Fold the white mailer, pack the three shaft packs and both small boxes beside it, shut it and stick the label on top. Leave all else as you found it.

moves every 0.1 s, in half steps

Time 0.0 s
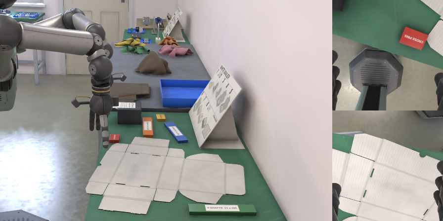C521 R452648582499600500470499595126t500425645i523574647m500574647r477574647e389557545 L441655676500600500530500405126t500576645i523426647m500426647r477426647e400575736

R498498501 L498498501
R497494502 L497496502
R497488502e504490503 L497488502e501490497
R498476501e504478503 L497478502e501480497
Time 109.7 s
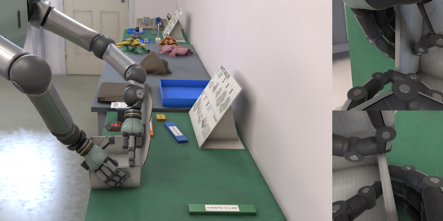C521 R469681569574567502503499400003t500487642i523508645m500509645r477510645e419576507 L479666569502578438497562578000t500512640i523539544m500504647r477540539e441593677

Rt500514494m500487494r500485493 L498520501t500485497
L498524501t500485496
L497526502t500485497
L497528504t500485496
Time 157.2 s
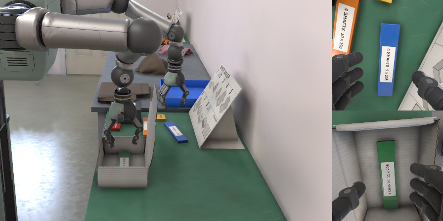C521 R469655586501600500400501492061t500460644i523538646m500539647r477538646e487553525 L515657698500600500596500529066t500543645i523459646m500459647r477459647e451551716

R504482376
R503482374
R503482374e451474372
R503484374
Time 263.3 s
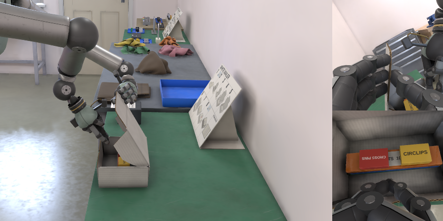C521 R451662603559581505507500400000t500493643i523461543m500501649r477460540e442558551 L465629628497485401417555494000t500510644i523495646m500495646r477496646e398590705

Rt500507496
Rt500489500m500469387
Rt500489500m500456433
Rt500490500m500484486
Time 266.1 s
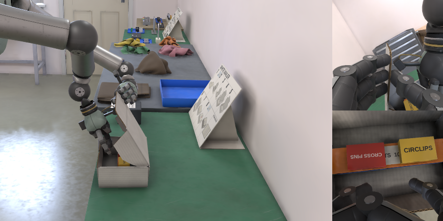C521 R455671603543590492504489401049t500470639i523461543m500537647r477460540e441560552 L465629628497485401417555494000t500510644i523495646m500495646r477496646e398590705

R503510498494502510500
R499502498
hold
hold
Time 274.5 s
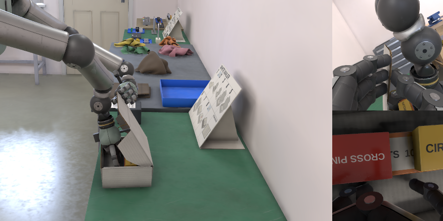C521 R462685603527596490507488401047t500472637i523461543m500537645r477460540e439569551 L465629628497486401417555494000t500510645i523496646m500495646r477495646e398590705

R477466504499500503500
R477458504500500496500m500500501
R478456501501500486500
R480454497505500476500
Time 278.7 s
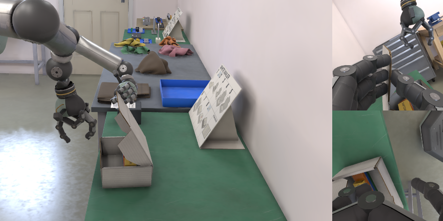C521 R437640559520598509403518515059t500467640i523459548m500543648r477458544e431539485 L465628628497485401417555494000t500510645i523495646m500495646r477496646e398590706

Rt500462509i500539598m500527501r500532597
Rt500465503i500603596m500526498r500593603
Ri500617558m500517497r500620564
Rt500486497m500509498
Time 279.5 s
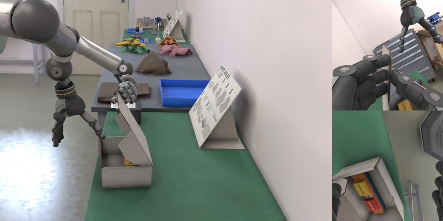C521 R437640559520598509403518515126t500427645i523571647m500572647r477571647e431539485 L465628628497485401417555494000t500510645i523495646m500495646r477496646e398590706

Rt500511500i500491499m500490500r500492499
Rt500511499i500490499m500490499r500490499
Rt500509499i500490499m500490499r500490499
Rt500507500i500490500m500489500r500489500
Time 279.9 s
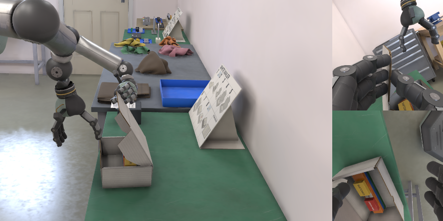C521 R437640559520598509403518515102t500439645i523559646m500558646r477558646e431539485 L465628628497485401417555494000t500510645i523495646m500495646r477496646e398590706

Rt500506500i500489500m500489500r500489500
Rt500506500i500489500m500488500r500489500
Rt500507500i500488500m500488500r500488500
Rt500508499i500488500m500488500r500488500
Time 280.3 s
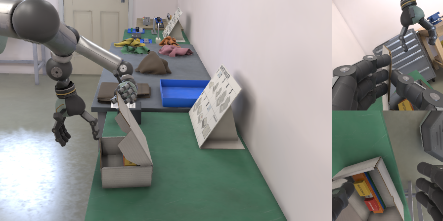C521 R437640559520598509403518515082t500445645i523546646m500545646r477545646e431539485 L465628628497485401417555494000t500510645i523495646m500495646r477496646e398590706

Rt500508499i500495500m500495500r500495500
Rt500509500i500495500m500495500r500495500
Rt500510500i500496500r500497500
Rt500506500i500499500m500499500r500499500
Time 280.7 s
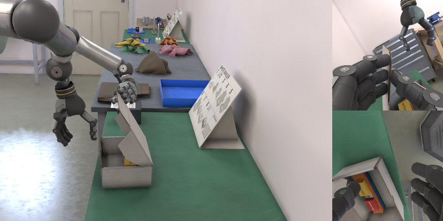C521 R437640559520598509403518515067t500454645i523540647m500539646r477539647e431539485 L465628628497485401417555494000t500510645i523495646m500495646r477496646e398590706

Rt500505500i500496500m500496500r500496500
Rt500501500i500499500m500499500r500499500
Rt500503500
Rt500506500i500497500m500497500r500497500
Rt500514498i500493499m500493499r500493499 L496500497501500497500
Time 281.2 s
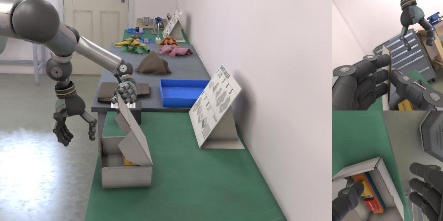C521 R437640559520598509403518515060t500459645i523537647m500537646r477537647e431539485 L465628628497485401417555494000t500510645i523495646m500495646r477496646e398590706

Rt500502500i500501500m500501500r500501500 L493504495501500490500
Ri500502500m500502500r500502500 L485510494502498478500
L477516492505496463500
L472522491506496453500
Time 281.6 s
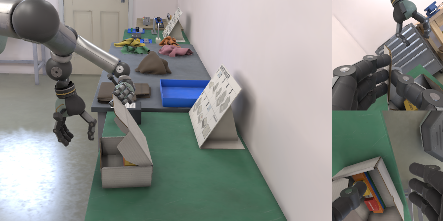C521 R437640559520598509403518515058t500461645i523537646m500537646r477537646e431539485 L462631627497488401430571494000t500510645i523495646m500495646r477496646e396590707

L471524489506494449500
L471526489506494446500
L474528490508496445500
R502498503500498500500 L476530490508498445500
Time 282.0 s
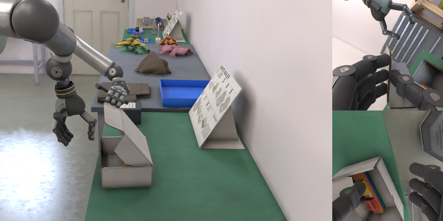C521 R437640559520598509403518514059t500461645i523538646m500537646r477537646e431539485 L455636626496493400464593495000t500510645i523495646m500495646r477496646e392589711

R507498517497496499500 L479532491509498447500
R517496539496492497500 L483534491509500447500
R527494565495486498500 L484534493508500445500
R535492583492482498500 L485534494508500445500m500508496r500518490
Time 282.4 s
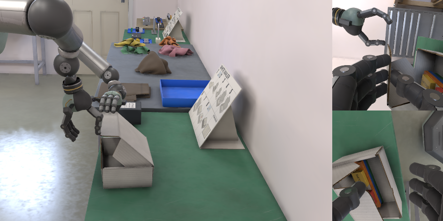C521 R442639569520598507402520506059t500461645i523538646m500537646r477537646e436538495 L451644625495500400504600500000t500510644i523495646m500495646r477496646e391587712

R537492594491480496500 L486530496508500445500
R536492592490482494500 L492524498507498448500
R536496588493482495500 L497520499508498449500
R532506569494484497500 L502512499508500457500
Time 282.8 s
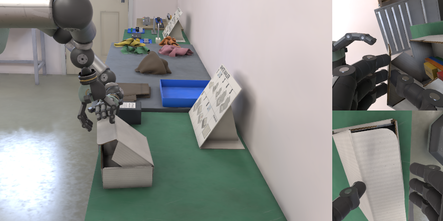C521 R450639589522597504403522491059t500461645i523538646m500537646r477537646e444537519 L450649625497507400541591505000t500510644i523495646m500495646r477496646e391586713

R528524542496490497500 L503506498506500469500
R522532522 L503504498504500482500
R516528507 L502502499502498492500
R510524497501500497500 L502500499502498495500
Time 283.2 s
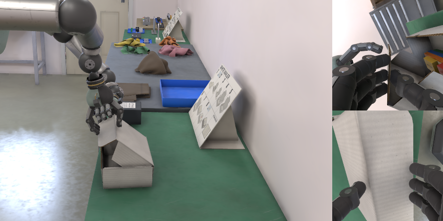C521 R455645594523597503403523487059t500461645i523538646m500537646r477537646e445541526 L450650625498509400551586507000t500510644i523494646m500495646r477496646e392585714

R505522497e501508506 L502500499502500495500
R504520500500500496500e501508511 L502502499501500490500
R507514501502500495500 L503502501503498485500
R506514499502500495500 L504502500502498483500
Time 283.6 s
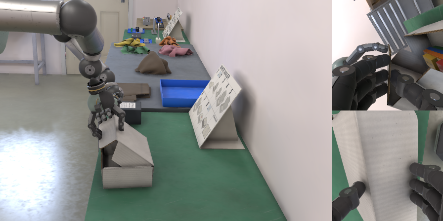C521 R456649594526597504404526487060t500460645i523538646m500538646r477539646e445543527 L451651625499511401558581508000t500510644i523495646m500495646r477496646e392585714

R505514497 L504500500503500485500
R505512497500500496500 L503498498500500488500
hold
hold
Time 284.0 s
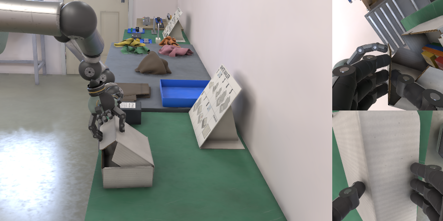C521 R457650595527596504405527487061t500460645i523539646m500539646r477539646e445544528 L451651626500511401563577508000t500511645i523495646m500495646r477497646e392585714

Rm500499501
Rt500501500r500498501 Lt500476487r500516492
R503506494 L498492497t500487494i500506497m500504498r500508496
R505506493 L498490497t500499500i500500501m500499500r500499500
R505508493 L497490495t500500499i500499500
R506510494r500497500 Lt500499499i500498500r500498500
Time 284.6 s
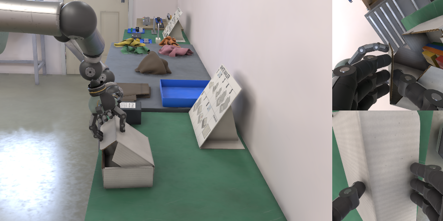C521 R458650594527596504405527487061t500460645i523538646m500539647r477539647e445544527 L451651626500511401563577509002t500515646i523495646m500495645r477497645e392584714

R504510495 L496492505t500498498m500498500r500498500
R504508495500500496500 L497492520i500497500m500498500r500498500
R504508495 L498490545503500498500t500496497i500496500m500496500r500496500
R504508495m500498500 L496490571509500500500t500494497
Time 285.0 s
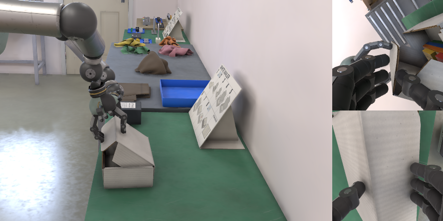C521 R458651594528596504405528487061t500460645i523538646m500539647r477539647e445545527 L452649630500512401564576509007t500518646i523493645m500493645r477495646e391582716

R503506498500500496500r500496500 L495484581526498501500i500496500m500496500r500496500
R506506499 L498476579550498499500t500499500i500497501m500496501r500495501
R508506498502502495500m500497500 L499468572572498501500i500497501r500495501e485382547
R512508498502502495500 L498466565586496502500m500497501e488384536
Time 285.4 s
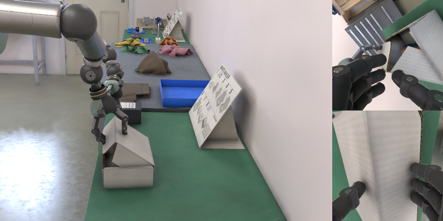C521 R460653594530595504406530487061t500460645i523538646m500539647r477539647e445546528 L451645647502544410563569535008t500515644i523489646m500489646r477490646e387563726

R515508498502500495500 L499464563592496501500
R516508500502500495500r500496500 L498466561592496501500
R516506500502500495500r500496500 L499472551579498502500i500499500
R515504498500500496500m500497500 L499482535554500502500
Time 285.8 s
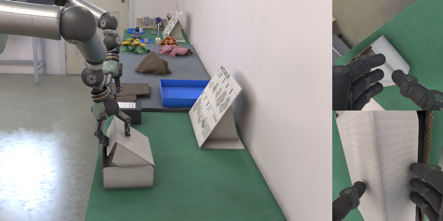C521 R463655595533594505406533487060t500460645i523539646m500539647r477538647e445547528 L451639661505588454562534571010t500515645i523488646m500487646r477488646e387547729

R513502499500500496500 L501490518531500501500
L499496507
Rm500497499r500496499
Ri500499500
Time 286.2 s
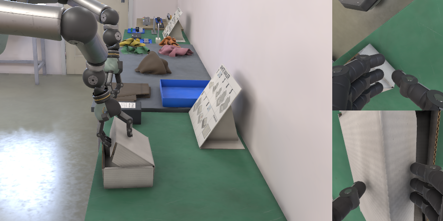C521 R464655595534594504407534487060t500460645i523539646m500538647r477538647e445548529 L451638664504594466562525575010t500515645i523487646m500487646r477488646e390545728

Rm500497499
hold
hold
Rr500497500 L500498496
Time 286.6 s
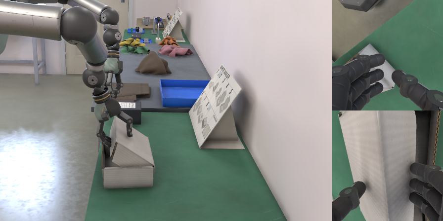C521 R464655595534594504407534487059t500460645i523538646m500538646r477537646e445548529 L451638664504594466562525575010t500515645i523487646m500487646r477488646e390545728

Ri500499501m500498500
hold
L498500497
R501498497
hold
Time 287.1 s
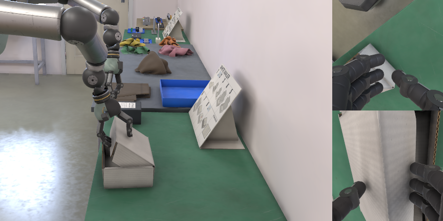C521 R464655595534594504407534487059t500460645i523538647m500538646r477537646e445548529 L452638664504594466562525575010t500515645i523487646m500487646r477488646e391545727

R498502497501502502500m500498501
R495508496500502504500i500499500r500498501
R490514494499500507500i500499499
R485520494499500510500m500499500
